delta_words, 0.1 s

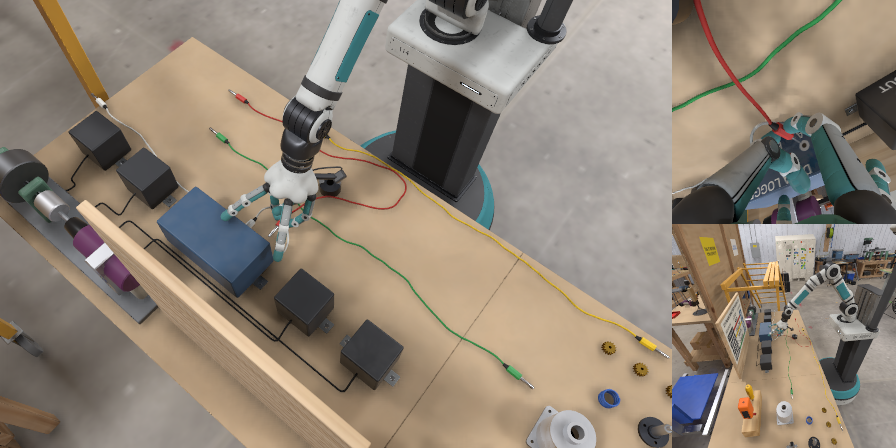R -100 958 529, -24 93 -29, -58 -38 -72, 158, tips 0 28 99, 13 -4 145, 69 95 129, -69 95 129, -12 -3 144. Base. Camera 1008, 1 88 48, 100 -1 0

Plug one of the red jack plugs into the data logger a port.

R left 9 up 1 near 9 tipaway 0 close 1t500500500i493501496m500500500r500500500l507500496 B500500500
